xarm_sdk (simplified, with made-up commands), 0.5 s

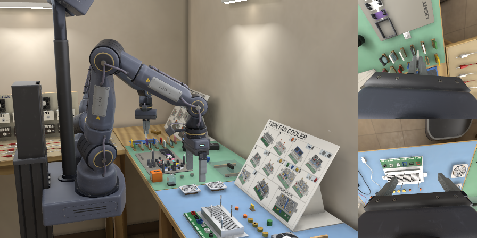R 360 -369 161, 0 0 -100, 0 100 0, 110. L 390 465 98, 0 1 -100, -92 39 1, 4. Base. Camera -68 -1518 605, 30 93 -21, 95 -31 0
right.set_servo_cartesian([360.5, -369.1, 160.7, -179.9, -0.1, -180.0])
right.set_gripper_position(850)
left.set_servo_cartesian([389.8, 464.9, 97.5, 179.7, 0.4, -112.9])
left.set_gripper_position(29)
base.move(0.0, 0.0, 0.0)

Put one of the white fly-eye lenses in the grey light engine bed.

right.set_servo_cartesian([360.6, -369.0, 160.8, -180.0, -0.1, -180.0])
left.set_servo_cartesian([433.6, 355.7, 97.7, 180.0, -0.2, -152.3])
left.set_gripper_position(0)
base.move(0.1, 0.1, 0.0)
